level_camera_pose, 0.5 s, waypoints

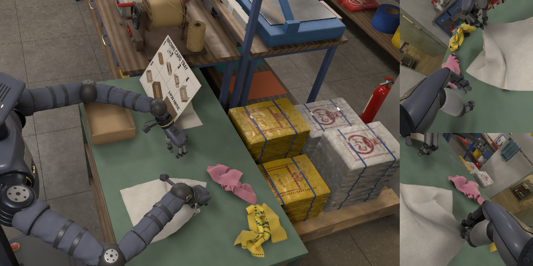R 127 1332 906, 3 100 2, 68 -3 73, 0, tips 14 38 123, 23 50 126, 2 47 124, -10 43 56, -22 42 51. L 40 1325 1157, 3 100 4, -83 0 56, 20, tips 15 -29 124, 23 -64 125, 7 -64 125, -10 -40 66, -22 -39 60. Base. Camera 2270, 8 72 69, 99 -11 0
R532833476503600502568497573000t500500500i500500500m500500500r500500500l500500500 L510831539503600504417500556020t500500500i500500500m500500500r500500500l500500500 B500500500

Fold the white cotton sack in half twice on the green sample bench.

R539835474507600502594493534000t503521491i498488494m503492495 L505830539501600501417500556020t500501500l500500499
